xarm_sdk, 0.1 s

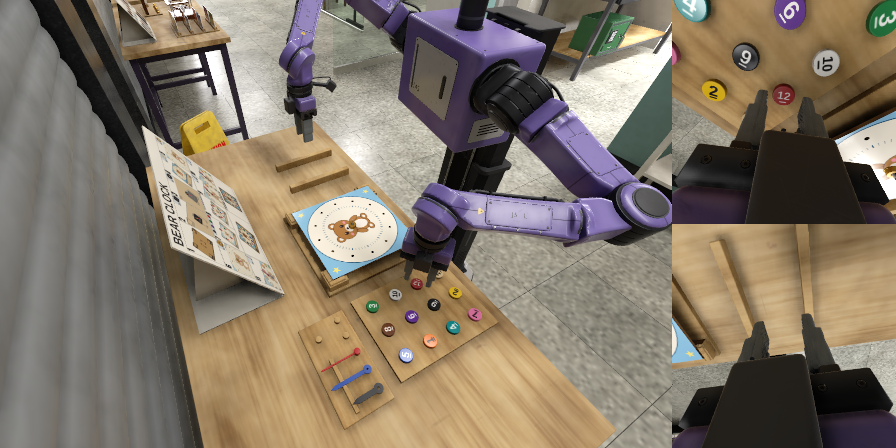R 459 -107 134, 0 1 -100, 17 -99 -1, 40. L 340 410 45, -1 0 -100, 74 -67 0, 37. Base. Camera 636 738 646, -21 -65 -73, -95 32 -2
right.set_servo_cartesian([458.6, -107.4, 133.6, -179.7, 0.0, 9.5])
right.set_gripper_position(362)
left.set_servo_cartesian([340.5, 410.0, 45.5, -179.8, 0.4, 47.8])
left.set_gripper_position(336)
base.move(0.0, 0.0, 0.0)

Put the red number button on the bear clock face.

right.set_servo_cartesian([458.5, -107.6, 133.7, -179.6, 0.0, 9.5])
left.set_servo_cartesian([340.5, 410.0, 42.8, -179.8, 0.3, 47.7])
base.move(0.2, 0.0, 0.0)
